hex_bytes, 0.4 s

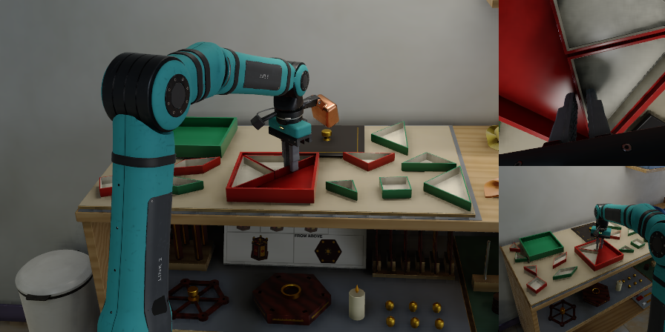R 58 716 1478, 0 100 0, -59 0 81, 13. Camera 1556, -3 43 90, 100 6 0

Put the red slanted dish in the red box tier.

88C8BE64F80080388FE19
